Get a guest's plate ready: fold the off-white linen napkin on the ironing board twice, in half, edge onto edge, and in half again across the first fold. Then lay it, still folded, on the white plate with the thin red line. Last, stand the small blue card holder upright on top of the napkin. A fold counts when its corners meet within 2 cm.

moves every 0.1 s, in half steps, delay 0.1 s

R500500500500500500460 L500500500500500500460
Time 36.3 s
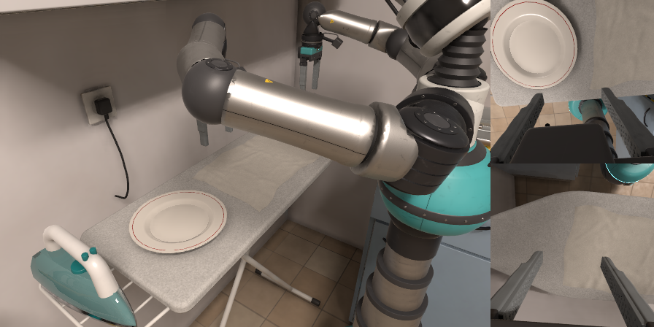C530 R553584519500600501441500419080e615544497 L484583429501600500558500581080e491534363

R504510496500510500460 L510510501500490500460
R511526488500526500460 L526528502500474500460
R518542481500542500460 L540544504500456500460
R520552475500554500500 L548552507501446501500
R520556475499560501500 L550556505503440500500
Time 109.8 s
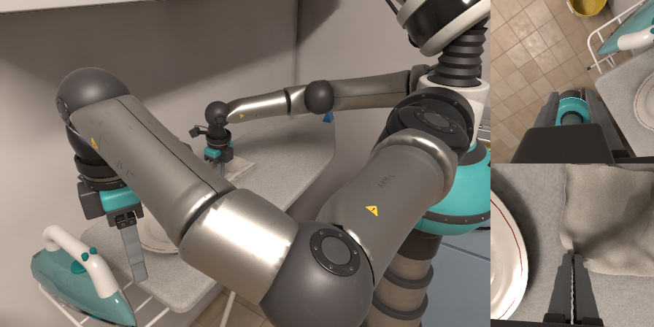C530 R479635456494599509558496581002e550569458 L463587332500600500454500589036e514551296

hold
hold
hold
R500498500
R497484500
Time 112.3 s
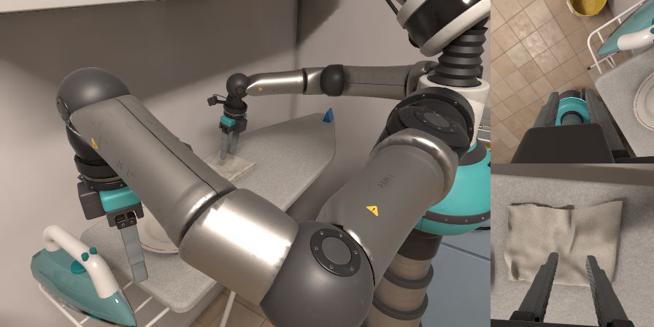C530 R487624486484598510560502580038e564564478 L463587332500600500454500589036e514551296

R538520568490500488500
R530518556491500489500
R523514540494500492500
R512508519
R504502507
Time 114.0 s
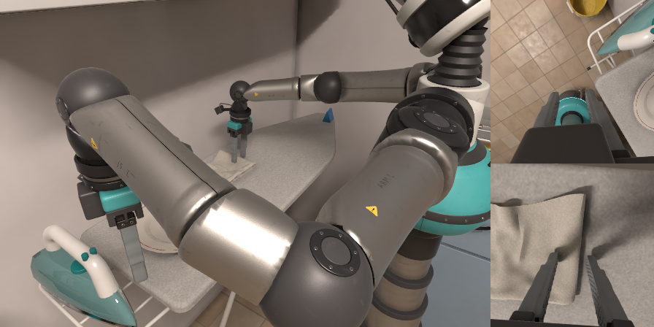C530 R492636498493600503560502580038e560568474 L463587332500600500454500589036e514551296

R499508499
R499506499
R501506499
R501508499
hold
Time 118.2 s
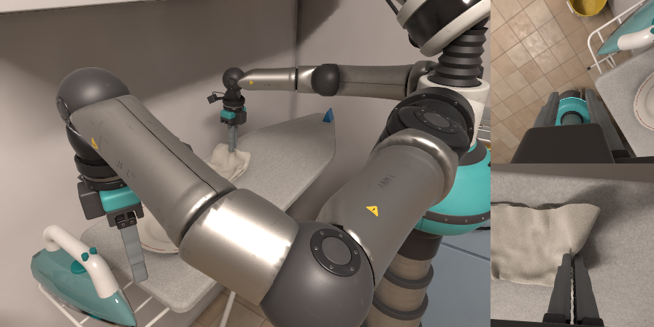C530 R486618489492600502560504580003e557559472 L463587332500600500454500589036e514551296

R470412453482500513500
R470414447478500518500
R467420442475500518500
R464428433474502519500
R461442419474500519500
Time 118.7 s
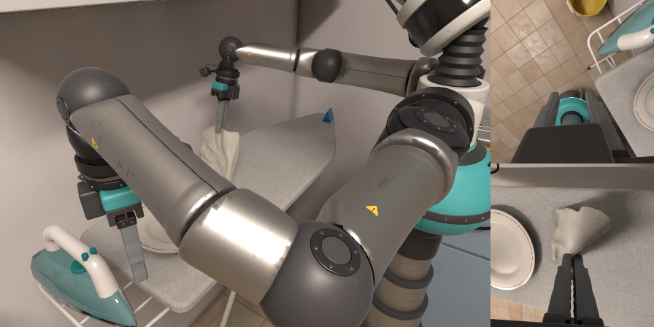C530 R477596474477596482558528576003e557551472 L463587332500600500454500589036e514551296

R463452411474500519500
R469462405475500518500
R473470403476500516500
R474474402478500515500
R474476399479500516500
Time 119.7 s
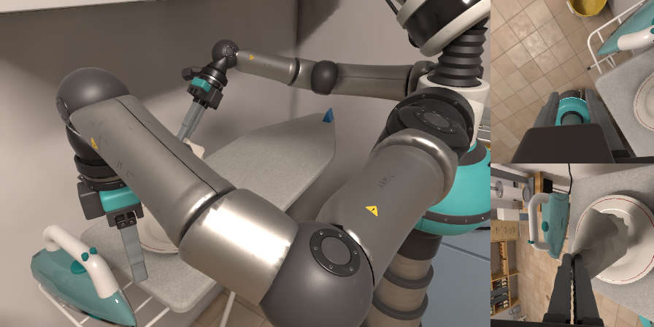C530 R458583422451569447542572555003e552560465 L463587332500600500454500589036e514551296

R439502416481500515500
R439506418486502512500
R440510424493502507500
R450516437
R463524454
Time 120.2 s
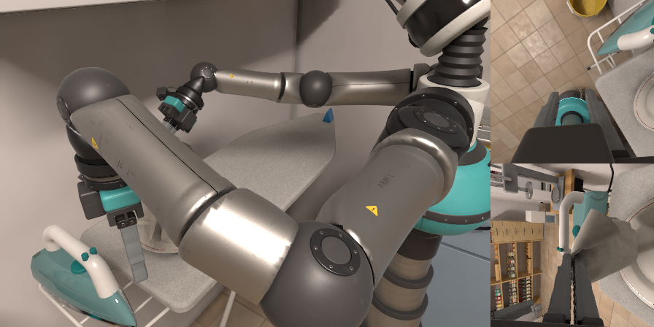C530 R443585401446559440536581547003e542559443 L463587332500600500454500589036e514551296

R487544485508500494500
R509564514518500487500
R530576539524500484500
R541578555526500481500
R549576565526500481500
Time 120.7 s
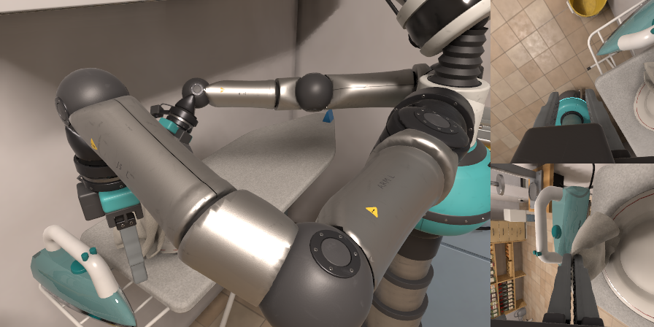C530 R446602406453573451544568559003e542561440 L463587332500600500454500589036e514551296

R552570565523500481500
R553572566525500479500
R550574566526500478500
R547572561528500479500
R543568557528498479500
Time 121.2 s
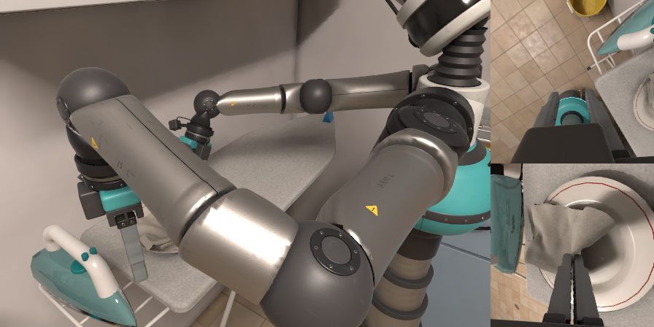C530 R459621423468590470555543572003e546566451 L463587332500600500454500589036e514551296

R535556547523498481500
R527540533519500485500
R516522518512500493500
R506508508
hold
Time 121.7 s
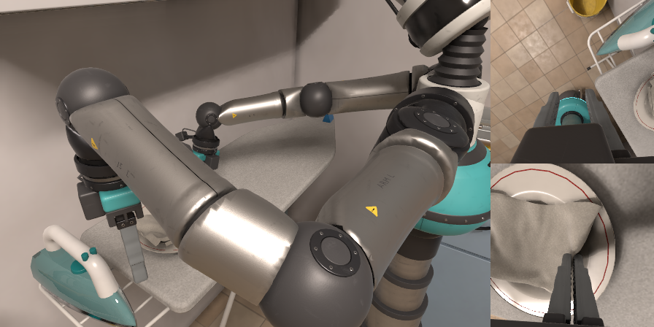C530 R466630431478596484558526577003e546568450 L463587332500600500454500589036e514551296

hold
hold
hold
R500500500500500500540 L500500500500500500520
R500500500500500500540
R500500500500500500540
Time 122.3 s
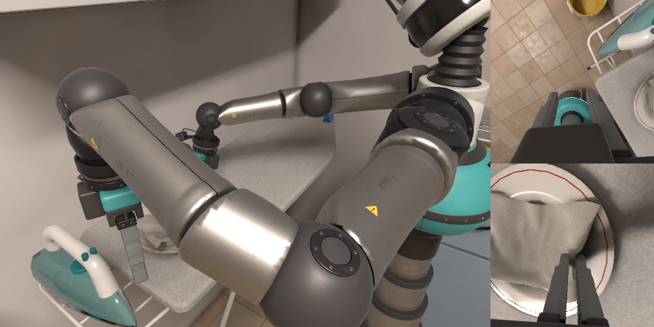C530 R465630431478596484558526577018e545567450 L463587332500600500454500589047e514551296

R500500500500500500540
R500500500500500500533
hold
hold
hold
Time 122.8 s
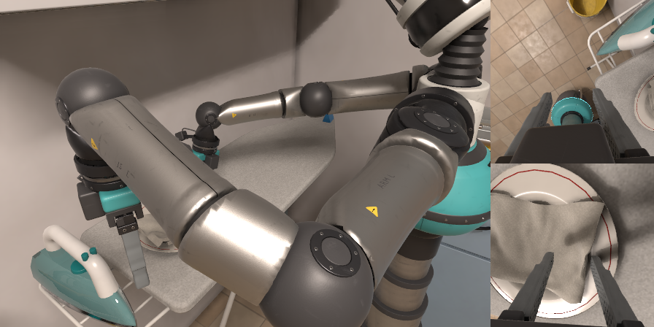C530 R465630430478596483558526577059e545567449 L463587332500600500454500589056e514551296

hold
hold
R504496507 L500500506500504500500
R509474514 L498498517500512500500
R519448526 L497496533500520500500
R540434548500502500500e534484578 L496496543500528500500
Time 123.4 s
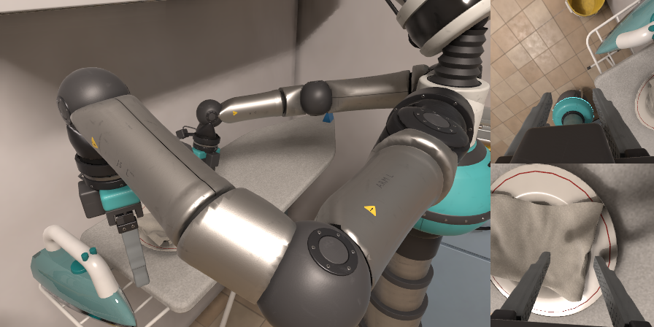C530 R467626432478596484558526577060e547565455 L463587335500600500459500591056e512550297

R559436572504508498500 L496498548499530501500
R574446591511522497500 L496500551499528501500
R584454601514534497500 L495502550500528500500
R590464606515536495500 L492504547500526500500
R590470609514534494500 L493506546500522500500
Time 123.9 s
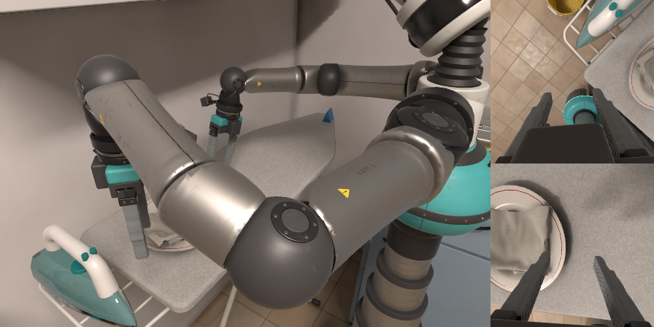C530 R485611454477597496572520567060e565560480 L461587347500600500485500599056e506548304

R590478609514532494500 L493506543500520500500e484486523
R590480609513530495500 L493506540501520501500
R593484609513528495500 L493504540501520501500
R591486610513528495500 L493508540500520500500
R590490609513528495500 L491510538500520500500
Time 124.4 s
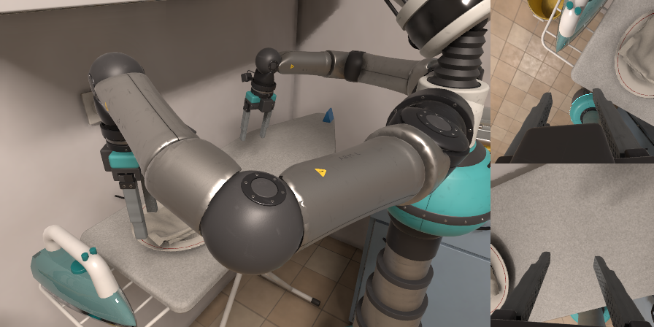C530 R510605484482597514588510546060e588557494 L460588359500600500504500600056e501546310

R590490609513526495500 L491510538500518500500
R590492609513526495500 L491512538500518500500
R590494609513528495500 L491512538500518500500
R591496607511528497500 L491512538500518500500
R591498607513526498500 L491514538500518500500
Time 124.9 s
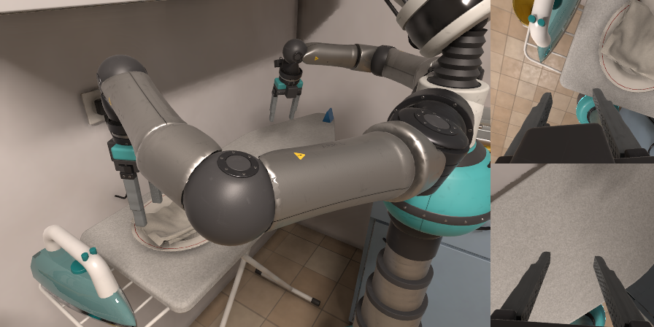C530 R534603513490595528597503522060e610555498 L457591369500600500521500598056e496545318

R590500609514526497500 L490516537501520501500
R590502609514528497500e551494498 L490518537501520501500
R590504609514530497500e544492497 L489520539500520500500
R591506610514530497500 L487522540500522500500
R591510610515532495500 L487526540500522500500
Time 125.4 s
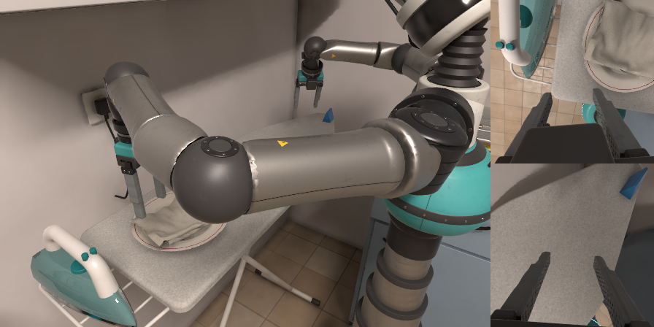C530 R559603543502591541600500496060e623555497 L455596380500600500539500592056e493545326

R590514609517534497500 L486528541500524500500
R588520608518538495500 L484534543500526500500
R584528603518538495500 L482538543500522503500
R572536592517532497500 L480544542500512503500
R558542576513524498500 L483546536500504500500
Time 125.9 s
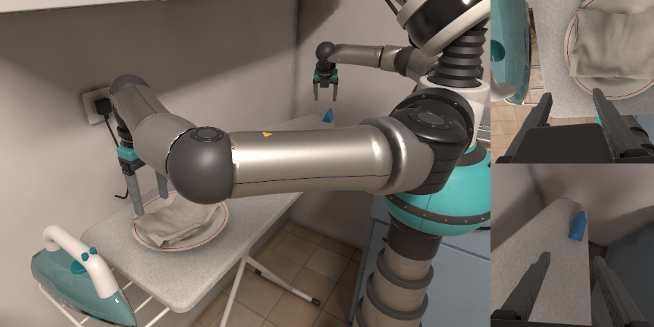C530 R583609572520584550593499463060e622558497 L450605391500600500558500582056e489548337

R537542554507512498500 L484544529
R518534531 L487536520
R506518511 L493518510
R500506503
hold
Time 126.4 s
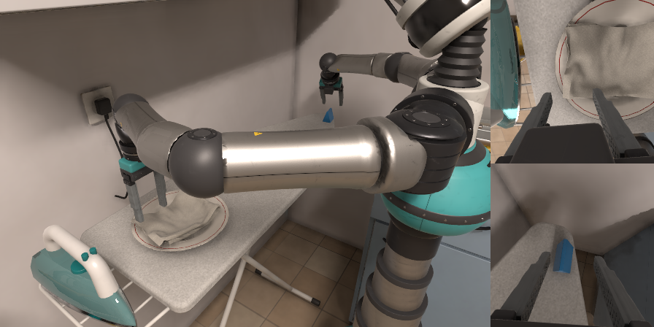C530 R591617582525582551590500456060e617561497 L447614397500600500559500581056e488551343

hold
hold
R499500499
R497500500
R497500500
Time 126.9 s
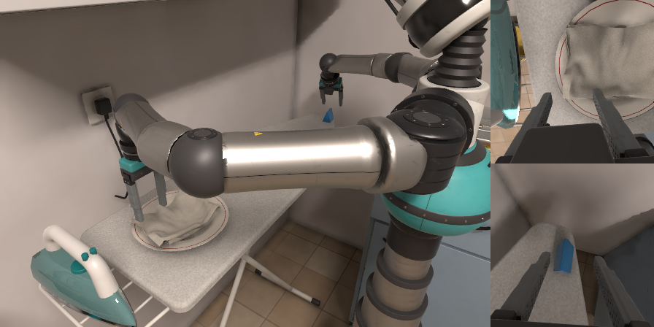C530 R591617582525582551590500456060e617561497 L447614397500600500558500581056e488551343

hold
hold
L499502501500516500506
L497504503500534500500
L494506503497550500500
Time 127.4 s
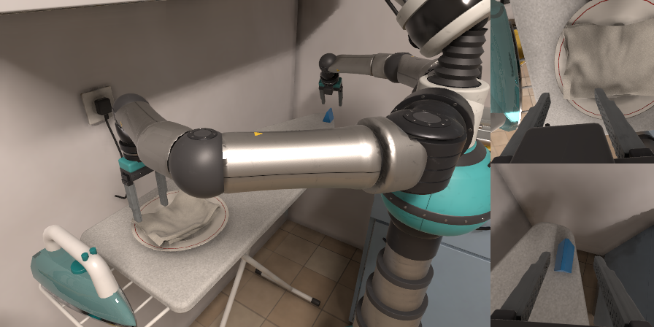C530 R590617582525582551590500456060e616561497 L447614397500600500568500573062e488552344

L494508503497558500500
L494508503497562500500e499496513
L494508503497564500500
L493508504497566500500
L493510504497564500500
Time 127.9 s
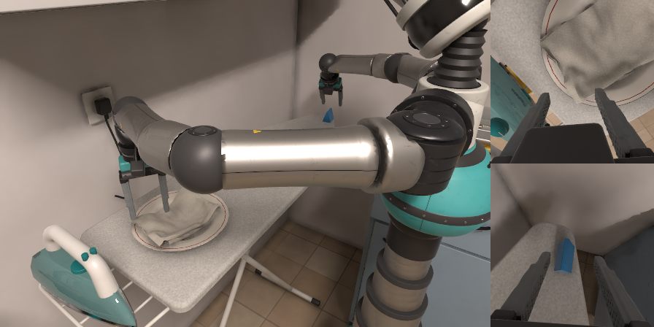C530 R590617582525582551590500456060e617561497 L445616398499600498597501524062e488552347

L494510503497564500500
L496510504497564500500
L494512503497564500500
L494512503497564500500
L494512503497564500500
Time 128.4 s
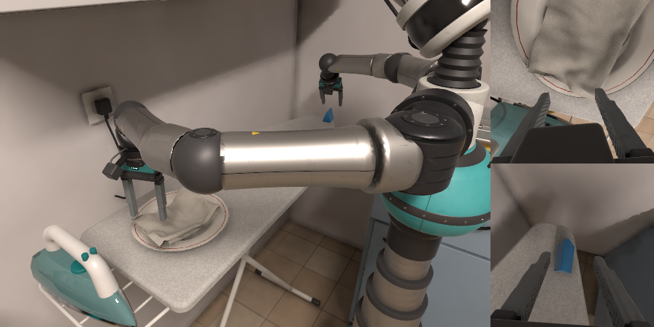C530 R590617582525582551590500456060e617561497 L444619399498600496594500465062e487554349

L496512504497560500500e500500506
L495514506499546501500e499496507
L493514504500530500500e499502510
L496510502500514500500
L500504500500504500500
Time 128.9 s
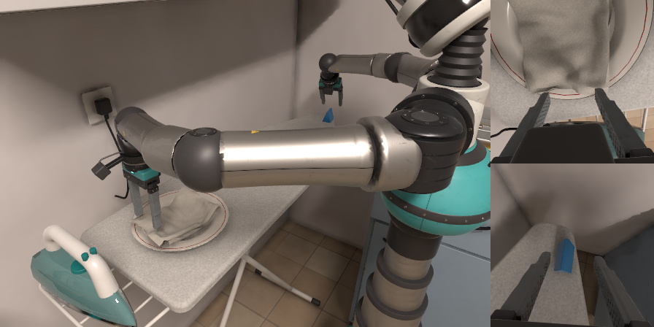C530 R590617582525582551590500456060e616561497 L443623400497600496575500434062e487555351

hold
hold
L496504496495500506494
L493508493488500510500
L493510493486500512500
L494512492486500512500
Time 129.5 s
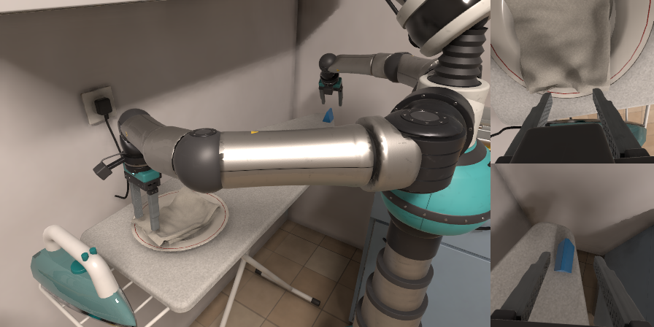C530 R590617582525582551590500456060e616561497 L442624399492599491574500433056e487555352

L494514492485500513500
L496516493486500512500
L496520496493500507500
L497522497497500503500
L499514499
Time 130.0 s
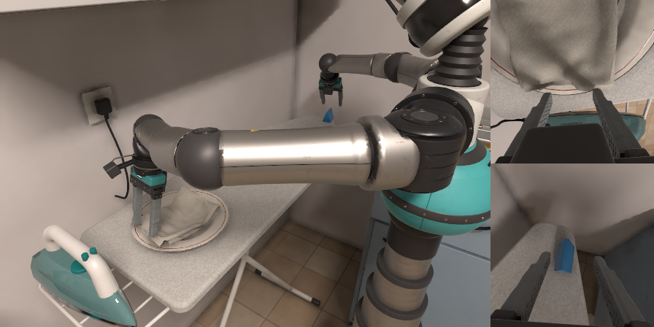C530 R590617582525582551590500456060e616561497 L440629397483597481574500433056e487557354

L500504500
L500500500
hold
hold
L500506500
L500512500
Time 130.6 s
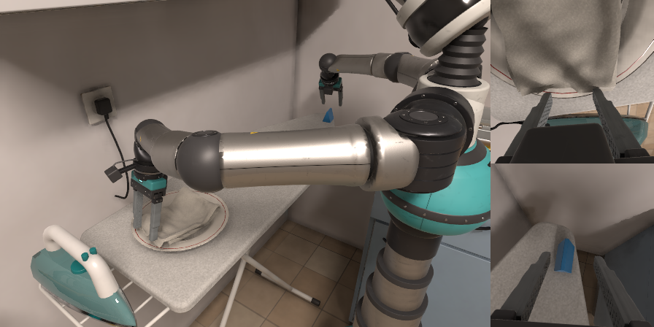C530 R590617582525582551590500456060e616561497 L440630397483597481574500433056e487557354

L500516500
L501514501
L501510501
hold
hold
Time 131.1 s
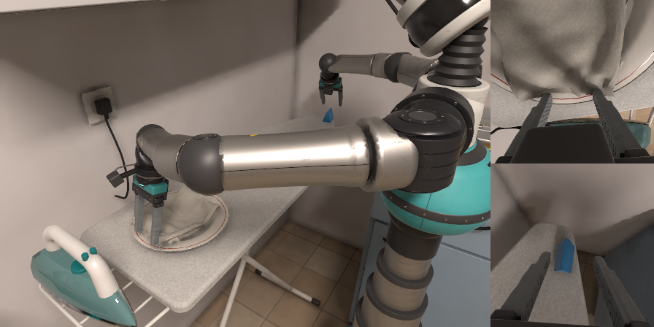C530 R591617582525582551590500456060e616561497 L440633397483597480574500433056e488558355

L499502499500500500523
L497502500
hold
hold
hold
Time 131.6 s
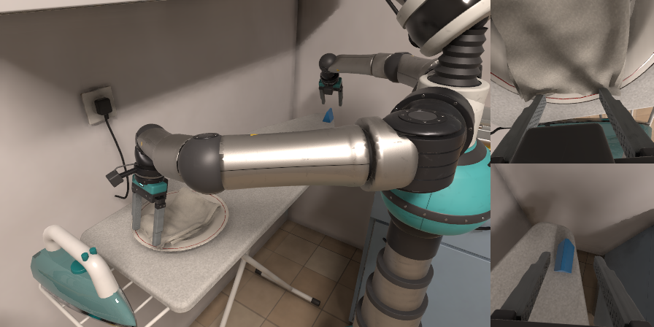C530 R591617582525582551590500456060e616561497 L440633398483597480575500433079e488558356

L500502497
hold
L499502499
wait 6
L500486500
L501472501503500500500
L504462507510500493500
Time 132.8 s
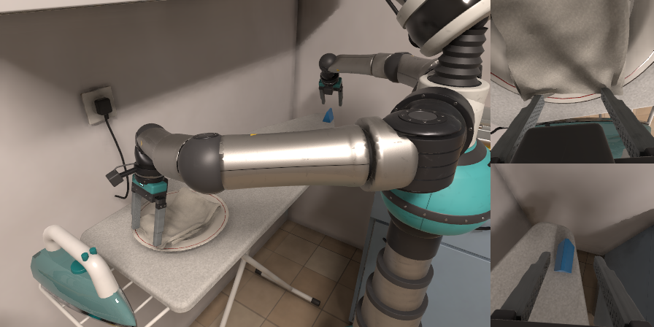C530 R590617582525582551590500456060e616561497 L440630398483597481575500433079e487557355

L510462512517500485500
L512468517521500484500
L515476517521500484500
L512488511512500490500
L506496505504500496500
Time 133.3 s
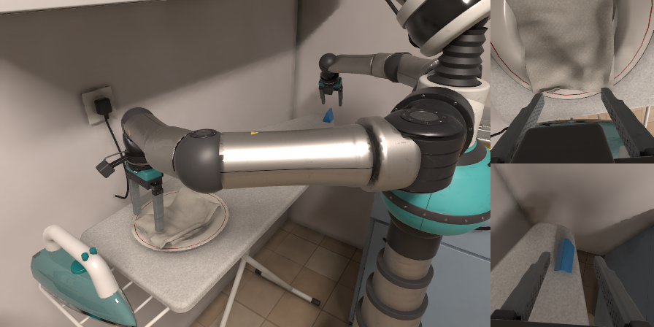C530 R590617582525582551590500456060e616561497 L443622401495600496575501434079e487555351

hold
hold
L488502507499498501460
L475502515497494506460
L472504521497494509460
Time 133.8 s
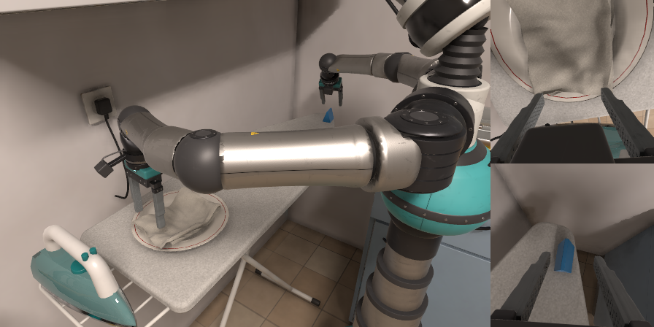C530 R590617582525582551590500456060e616561497 L442622403495600496575501434073e487555355

L472508518496494510460
L474514516496492510468
L475518515496490513500
L481524512496492510500
L486530509497494509500
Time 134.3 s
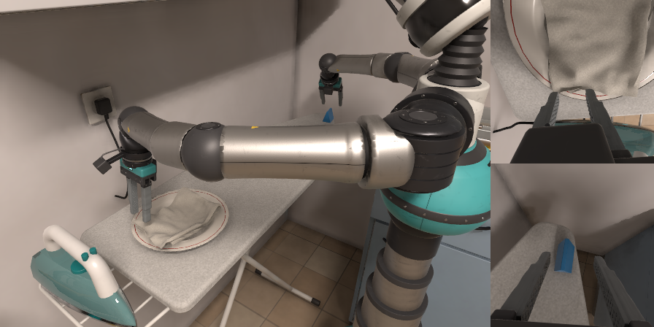C530 R590617582525582551590500456060e616561497 L435626407486599492580506440028e488558364

L492530506497496506500
L496526502
L500516500
hold
L500500500
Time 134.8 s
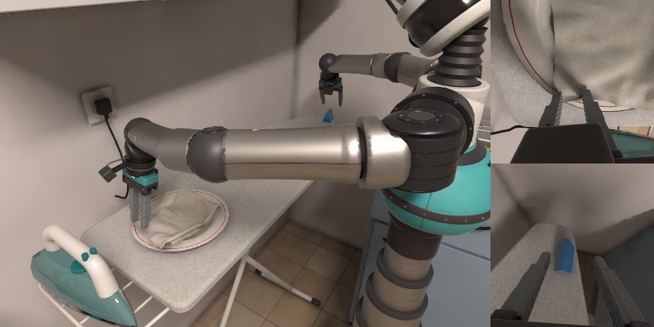C530 R590617582525582551590500456060e616561497 L433632408484598490581508442027e489561366

hold
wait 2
L500502500
L500504500
L500504500
hold
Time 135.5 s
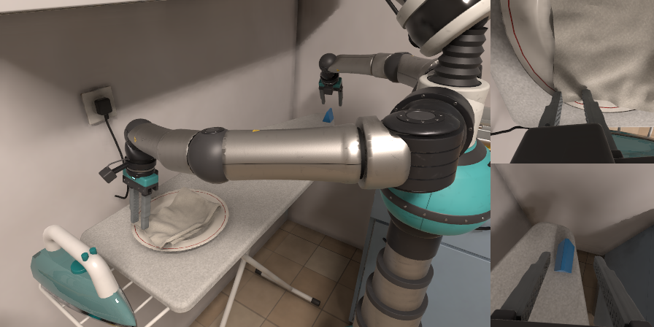C530 R590617582525582551590500456060e616561497 L433633408484598490581508442027e489561367

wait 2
L500502500
hold
L500504500
L500504500
hold
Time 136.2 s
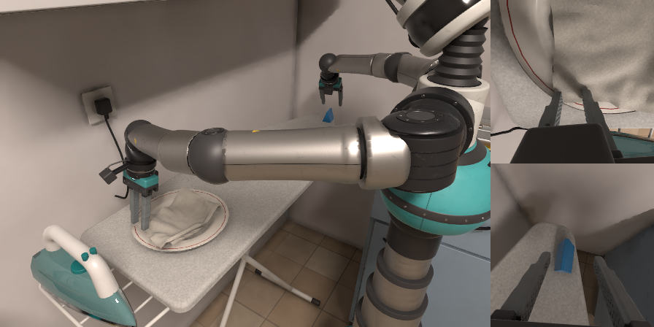C530 R590617582525582551590500456060e616561497 L433633408483598490581508442027e489561367

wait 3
L500502500
hold
L500504500
hold
hold
L500504500501500501500
L500504500503500503500
L499504499503500503500
hold
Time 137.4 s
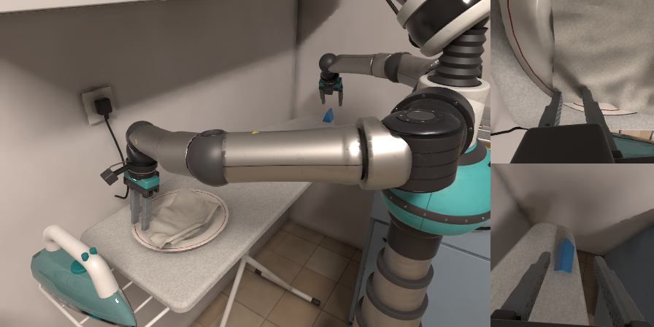C530 R591617582525582551590500456060e616561497 L433633408482598492581510442027e489561365

hold
L500502497500500500500
hold
hold
hold
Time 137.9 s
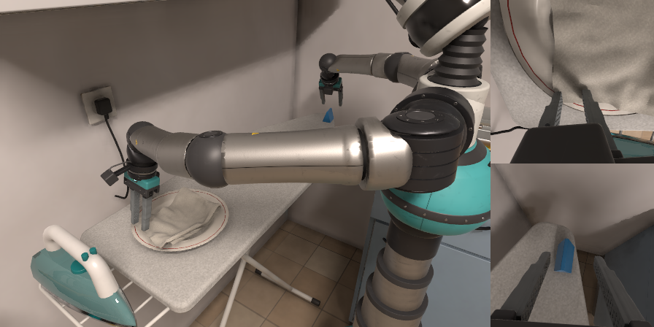C530 R590617582525582551590500456060e616561497 L433633408481598492581511442027e489561364

L500504500501500501500
L500504500503500506500
hold
L499504499501500501500
hold
hold
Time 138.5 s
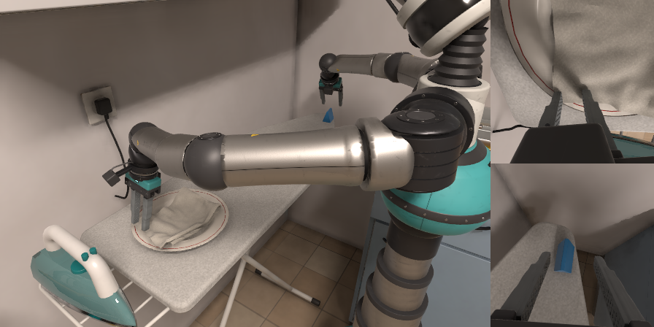C530 R591617582525582551590500456060e616561497 L433633408479598493581513442027e488561362

L499504499500500500493
L503504497
L507506496499500499493
L505504494
L504504496500500500494
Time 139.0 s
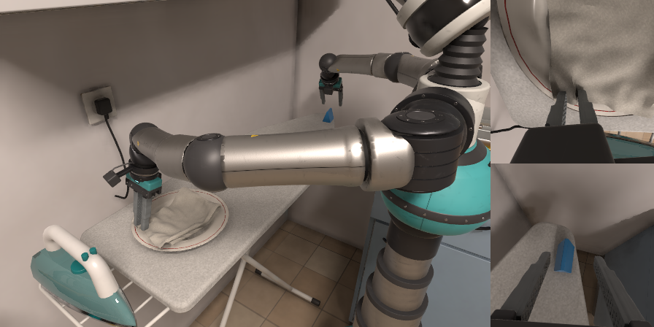C530 R591617582525582551590500456060e616561497 L435634408480598493581512442015e488561361

L504504496
L504504496500500500497
L504504496
L504504496
hold
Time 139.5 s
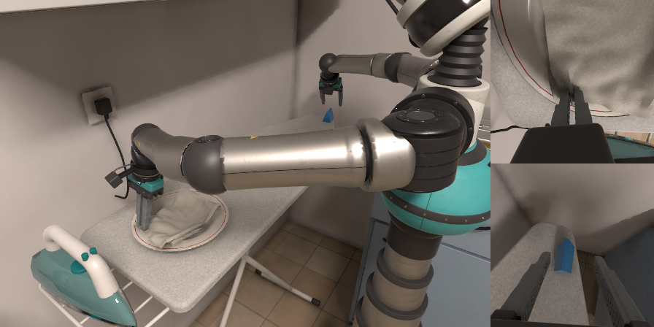C530 R591617582525582551590500456060e616561497 L436634407480598493581513442006e488561359

L501502499500500500497
hold
L499504499
hold
L500504500500500500497
hold
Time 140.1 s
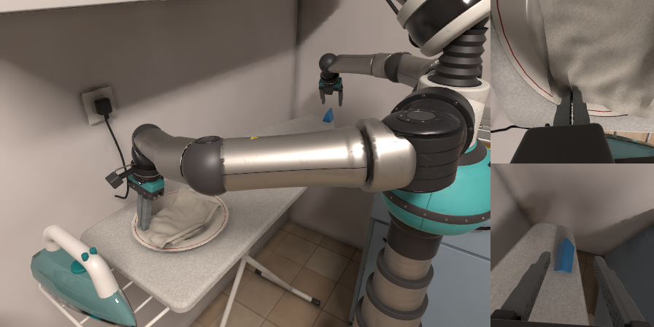C530 R591617582525582551590500456060e616561497 L436634406480598493581513442002e488561358

hold
L500496500500500500504
L501492499
L500492500
hold
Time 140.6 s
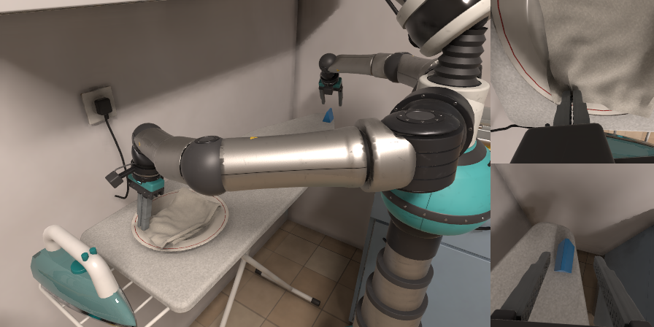C530 R590617582525582551590500456060e616561497 L436633406480598493581513442002e488561358

hold
hold
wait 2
L500500500500500500512
hold
hold
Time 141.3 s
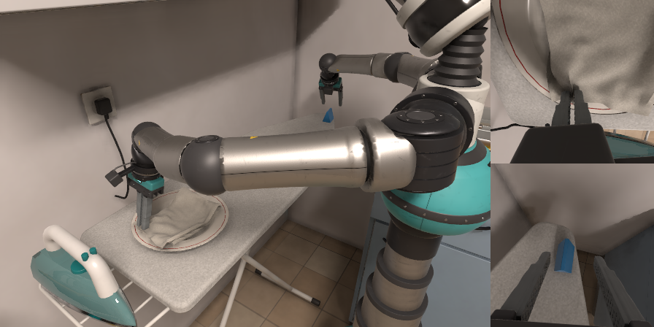C530 R590617582525582551590500456060e616561497 L436633406480598493581513442014e488560358

hold
L501490499
L501476499
L507464496501502493500
L517460491504502484500
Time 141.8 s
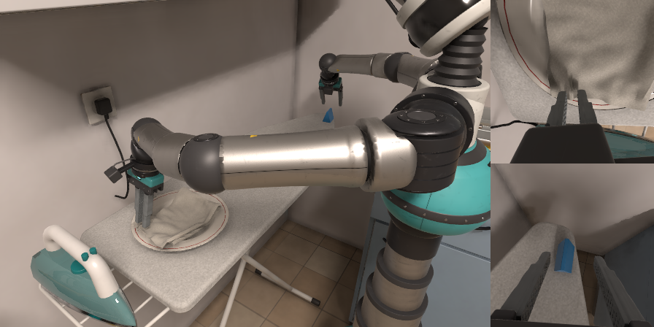C530 R590617582525582551590500456060e616561497 L437628406481598493581511442014e488558357

L524464487504502479500
L532472483502502477500
L528484485502500483500
L512494493501500490500
hold
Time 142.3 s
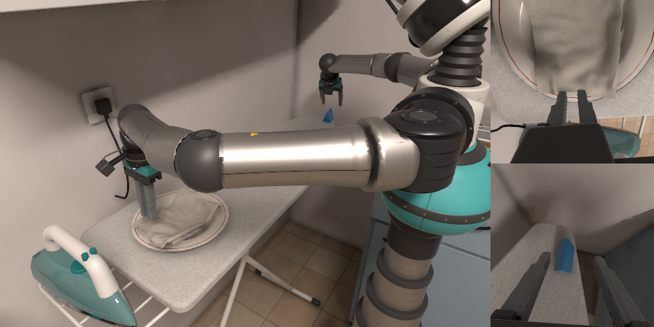C530 R590617582525582551590500456060e616561497 L443622402497600496581500441014e487556353

hold
hold
L490502502496506507540
L482506505492510512540
L479508508489512514540
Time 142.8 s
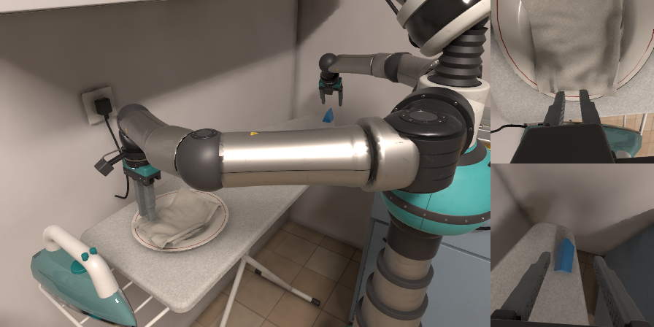C530 R590617582525582551590500456060e616561497 L441622403493600493579501438028e487556355

L480512503489512514500
L483516503489514514500
L486522503489514514500
L490526505491510513500
L493528502493506507500
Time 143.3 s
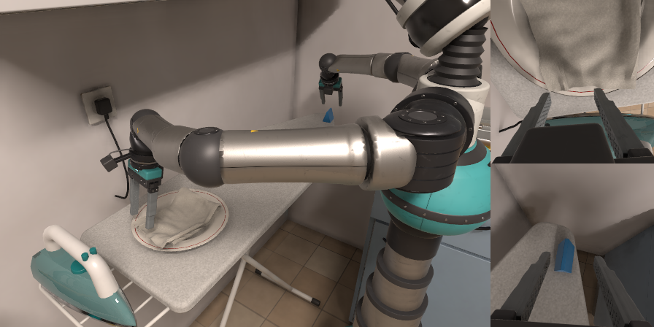C530 R590617582525582551590500456060e616561497 L437627404479597485571504429059e488558359

L494528500496504504500
L497526500
L500516500
hold
hold
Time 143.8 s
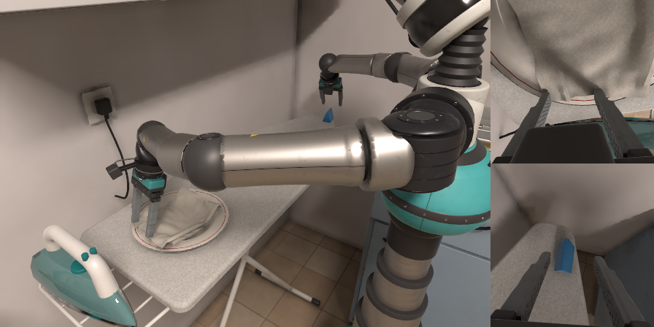C530 R590617582525582551590500456060e616561497 L436632404477596484569504428059e488561360

L500500500
L500502500
L500504500
L500504500
L500504500
hold
L500504500
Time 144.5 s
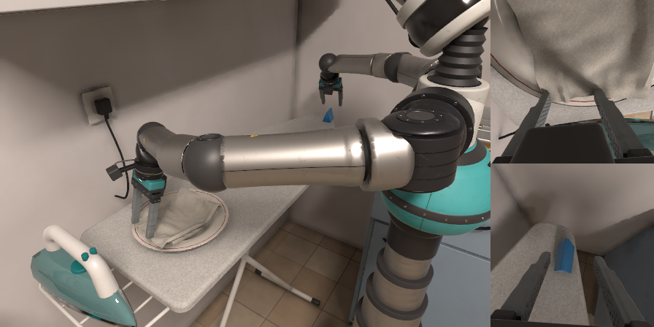C530 R590617582525582551590500456060e616561497 L436633404477596484569504428059e488561361

hold
hold
hold
L500504500499500499500
hold
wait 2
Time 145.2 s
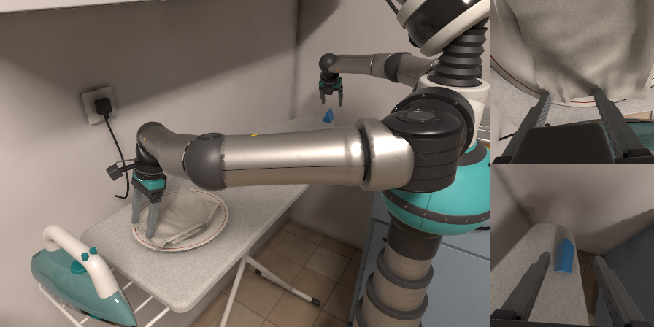C530 R591617582525582551590500456060e616561497 L436633404477596483569503428059e488561362

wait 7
L499504499501500501493
hold
L497504500500500500493
L497504500500500500493
L499504501500500500494
